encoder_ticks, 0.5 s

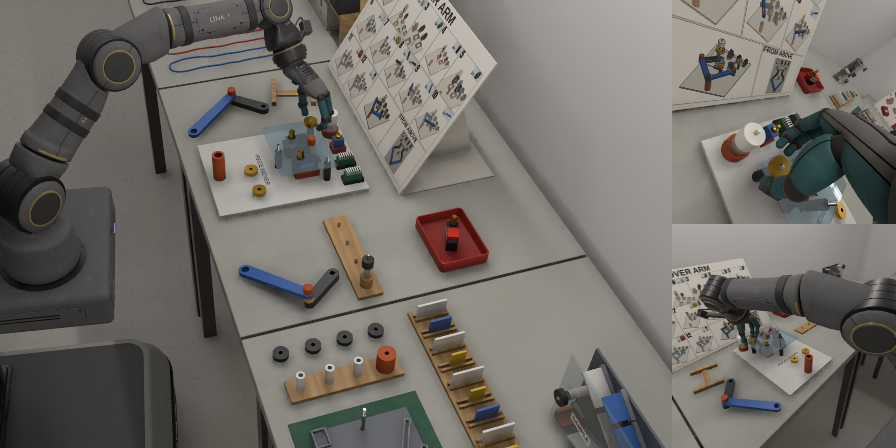R joints -42 43 -23 56 -22 78 87, 571 180 64, 1 0 -100, 54 -84 1, 36, tips 12 15 104, 18 63 105, 3 64 105. Torso joints 347. Camera 353 -1159 1134, 14 69 -71, 99 -16 4
1565,2542,1790,2685,1798,2940,3039,36,12,15,104,18,63,105,3,64,105,347

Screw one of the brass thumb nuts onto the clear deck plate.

1564,2444,1810,2810,1771,2820,2918,36,13,15,105,18,64,105,3,65,105,347
